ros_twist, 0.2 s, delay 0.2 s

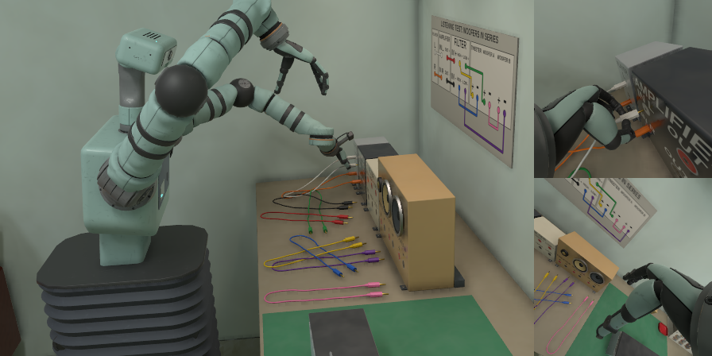R 457 -139 1305, -6 10 -99, 100 -7 -6, 81, tips 13 -10 103, 18 89 104, 3 90 105. L 642 487 900, 50 0 -87, 1 -100 0, 2, tips 14 -27 90, 15 -47 91, 6 -38 53. Base. Camera 377 -1438 1562, -1 94 -33, 100 -2 -9

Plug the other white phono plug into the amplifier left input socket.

right_twist: {linear: {x: 0.000, y: 0.000, z: 0.000}, angular: {x: 0.00, y: 0.00, z: 0.00}}
right_gripper: {position: 0.081}
right_thumb: {thumb_x: 0.000, thumb_y: 0.000, thumb_z: 0.000}
right_index: {index_x: 0.000, index_y: 0.000, index_z: 0.000}
right_middle: {middle_x: 0.000, middle_y: 0.000, middle_z: 0.000}
left_twist: {linear: {x: 0.014, y: -0.001, z: 0.004}, angular: {x: 0.00, y: 0.00, z: 0.00}}
left_gripper: {position: 0.000}
left_thumb: {thumb_x: 0.000, thumb_y: 0.000, thumb_z: 0.000}
left_index: {index_x: 0.000, index_y: 0.000, index_z: 0.000}
left_middle: {middle_x: 0.000, middle_y: 0.000, middle_z: 0.000}
cmd_vel: {linear: {x: 0.000, y: 0.000}, angular: {z: 0.00}}
